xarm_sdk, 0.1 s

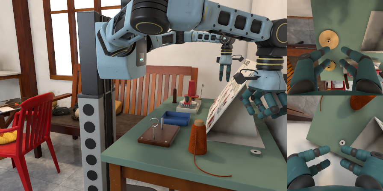R 530 -355 123, -1 0 -100, -37 93 0, 20, tips 19 -18 109, 19 19 109, -19 19 109, -19 -19 109. L 527 308 145, 0 0 -100, -12 -99 0, 25, tips 19 21 129, 19 -20 129, -19 -20 129, -19 19 129. Base. Camera 338 -941 304, -21 95 -21, 98 22 0
right.set_servo_cartesian([530.3, -355.4, 122.7, 179.9, -0.5, -158.1])
right.set_gripper_position(155)
right.move_thumb(18.6, -17.6, 108.7)
right.move_index(18.6, 19.0, 109.0)
right.move_middle(-18.6, 19.0, 109.0)
right.move_ring(-18.6, -19.0, 109.0)
left.set_servo_cartesian([527.2, 307.9, 144.7, 179.8, 0.2, -6.8])
left.set_gripper_position(189)
left.move_thumb(18.6, 21.4, 129.1)
left.move_index(18.6, -19.7, 128.9)
left.move_middle(-18.6, -19.7, 128.9)
left.move_ring(-18.6, 19.1, 128.9)
base.move(0.0, 0.0, 0.0)

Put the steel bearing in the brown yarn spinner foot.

right.set_servo_cartesian([542.5, -333.0, 72.1, 180.0, -0.1, -154.1])
right.set_gripper_position(101)
right.move_thumb(18.6, -14.3, 107.7)
right.move_index(18.6, 14.6, 107.4)
right.move_middle(-18.6, 14.6, 107.4)
right.move_ring(-18.6, -14.6, 107.4)
left.set_servo_cartesian([528.0, 336.7, 96.5, 180.0, -0.1, -8.1])
left.set_gripper_position(289)
left.move_thumb(18.6, 27.3, 130.8)
left.move_index(18.6, -27.4, 131.0)
left.move_middle(-18.6, -27.4, 131.0)
left.move_ring(-18.6, 26.9, 131.0)
base.move(-0.1, 0.0, 0.0)
